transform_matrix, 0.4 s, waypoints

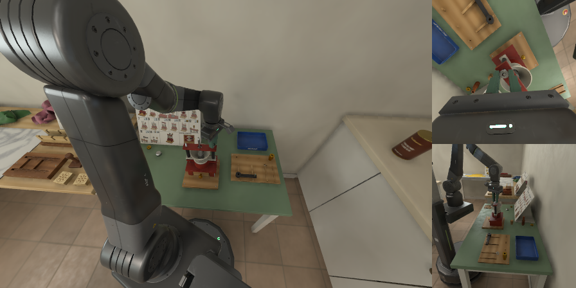R 88 -441 255, 0 0 -100, 9 100 0, 19. Base. Head -61 50. Camera -133 -69 776, 31 -56 -77, -88 -48 0
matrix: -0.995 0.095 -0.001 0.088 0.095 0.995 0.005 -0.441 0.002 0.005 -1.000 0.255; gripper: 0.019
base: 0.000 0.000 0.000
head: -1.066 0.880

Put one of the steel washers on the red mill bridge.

matrix: -0.995 0.096 0.000 0.088 0.096 0.995 0.002 -0.441 0.000 0.002 -1.000 0.248; gripper: 0.000
